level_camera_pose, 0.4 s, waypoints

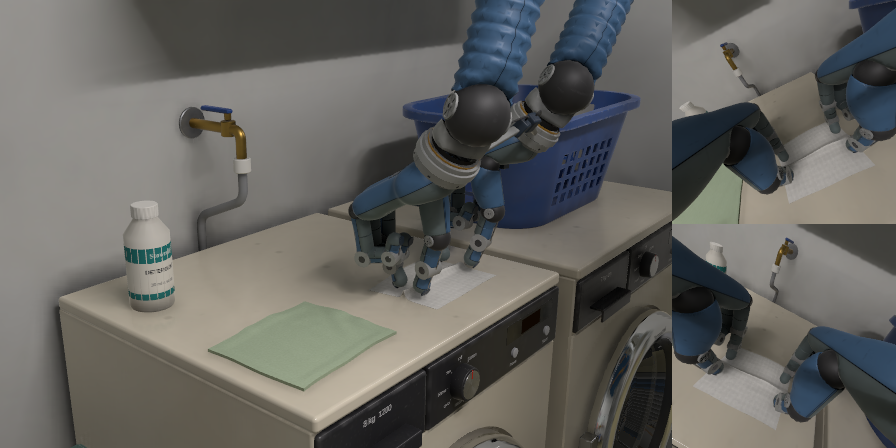R 199 438 1238, -8 99 -12, -79 1 62, 11, tips 26 49 197, 29 102 200, 11 70 120, -18 65 106. L 108 439 1122, 10 99 11, 78 -1 -62, 3, tips 26 -54 198, 29 -96 201, 11 -70 120, -18 -65 106. Camera 473, 0 30 95, 100 1 0
R550610559492599488421501562011t500500500i500500500m500500500r500500500 L527610531510599511578499438003t500500500i500500500m500500500r500500500

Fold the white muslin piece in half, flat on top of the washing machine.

R550610560492599488422501562011t500501500i500501500 L526610530510599511578499438003t501500500m500500499r500500499
